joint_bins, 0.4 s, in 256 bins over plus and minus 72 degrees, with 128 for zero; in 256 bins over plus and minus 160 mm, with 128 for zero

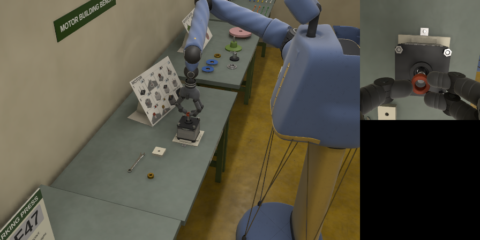R joints 107 28 -114 124 -70 1 14, 611 -75 162, 4 -1 -100, -98 19 -4, 16, tips 0 -21 159, 15 18 160, -15 17 160. Torso joints 754. Base. Camera 417 1676 1319, 11 -82 -56, -99 -14 0

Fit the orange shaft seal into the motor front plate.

127 125 127 127 126 128 130 3 128 128 128 128 128 128 128 128 129 128 128 128 128
